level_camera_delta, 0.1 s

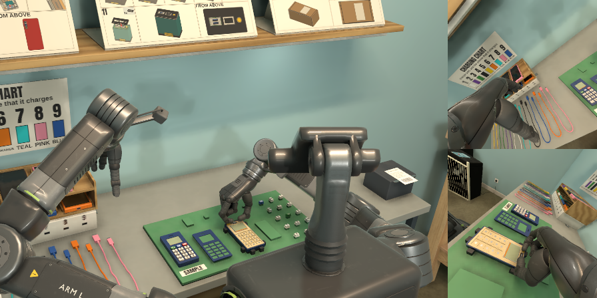R 84 836 1154, 1 98 -20, -88 -8 -46, 6, tips 18 31 106, 19 61 108, 7 44 65, -10 42 58, -22 42 52. L -215 561 916, 0 100 0, 49 0 -87, 96, tips 15 12 123, 21 -106 124, 4 -106 125, -13 -107 122, -28 -104 102. Base. Camera 864, 3 46 89, 100 -6 0

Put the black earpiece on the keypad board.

R510484508502514499499t499501500i500501500m500499505r500499504l500498503 L500500500 B500500500
